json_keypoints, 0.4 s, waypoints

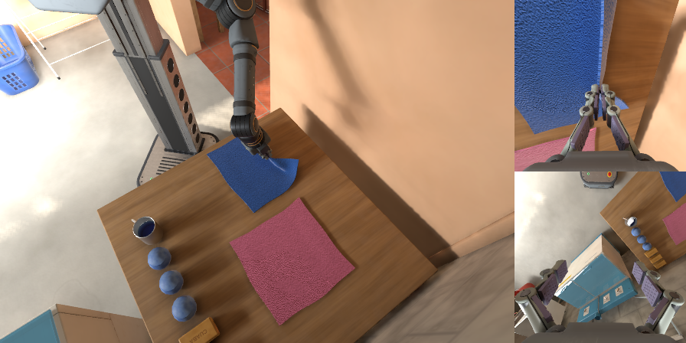R 606 28 1372, 0 0 -100, 0 100 0, 106. L 249 576 834, -24 21 -95, -70 64 32, 3. Camera 805 692 1701, -48 -13 -87, -19 98 -5
{"right": {"points": [605.8, 28.8, 1491.6, 605.5, -34.5, 1371.8, 605.5, 91.4, 1371.4]}, "left": {"points": [277.2, 550.7, 947.8, 240.8, 583.7, 837.8, 256.7, 569.3, 830.5]}}

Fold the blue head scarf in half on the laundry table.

{"right": {"points": [605.6, 28.7, 1491.2, 605.5, -34.4, 1371.3, 605.4, 91.6, 1371.1]}, "left": {"points": [344.6, 489.8, 956.4, 307.1, 523.4, 847.0, 321.0, 510.7, 840.2]}}
